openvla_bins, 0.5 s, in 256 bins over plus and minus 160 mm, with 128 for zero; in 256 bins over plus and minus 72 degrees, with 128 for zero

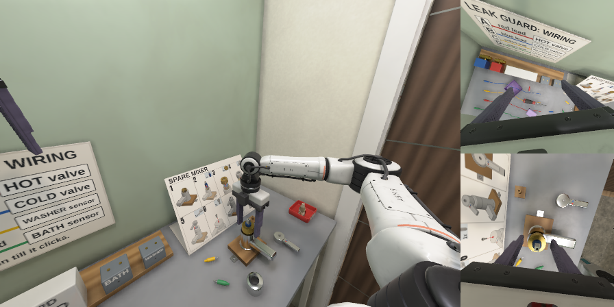R 67 273 575, 0 94 33, 69 24 -69, 72. L -398 21 232, -16 80 57, 42 -47 78, 128. Base. Camera 555, 0 -94 -33

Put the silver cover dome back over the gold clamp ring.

128 109 121 128 128 128 143 128 128 128 128 128 128 255 128 128 128
